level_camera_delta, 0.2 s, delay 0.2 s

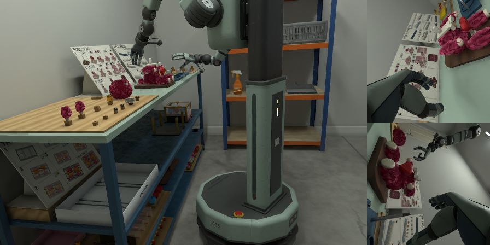R -52 127 1845, -90 37 22, -43 -67 -60, 81, tips 13 -11 103, 18 89 104, 3 89 105, -11 90 102. L -258 87 1474, -24 97 -5, 52 9 -85, 42, tips 12 -12 104, 20 -67 106, 5 -66 105, -8 -33 55. Base. Camera 1026, -2 28 96, 100 7 0

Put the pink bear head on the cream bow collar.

R500500500500500500500t500500500i500500500m500500500r500500500 L483506458505470493500t500500500m500500500r500500500 B500500500
